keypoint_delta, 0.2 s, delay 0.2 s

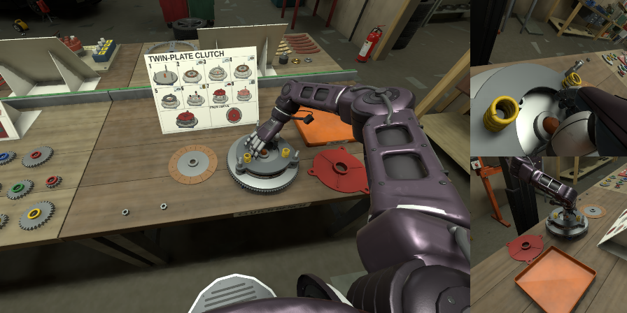R 115 510 425, 9 100 -4, -84 5 -53, 79, tips 14 14 107, 21 105 95, 4 106 103, -10 100 98, -32 103 71. Base. Head -13 52. Camera 1435, 0 79 61, 100 0 0

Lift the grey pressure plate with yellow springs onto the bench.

R500499499504500499495500497t522456484i504515487m495518488r485516488l500501499 B500500500
